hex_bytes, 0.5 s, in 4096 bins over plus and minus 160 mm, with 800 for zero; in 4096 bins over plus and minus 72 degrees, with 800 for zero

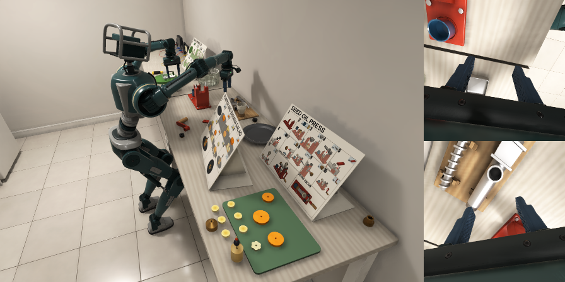R 68 648 1595, 0 100 0, -40 0 -92, 66. L -297 592 1747, 0 100 0, -95 0 -31, 62. Base. Camera 785, -3 55 83, 100 5 0

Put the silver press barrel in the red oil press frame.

8DD8408C68037FFA4474D800800800800800800700800800800
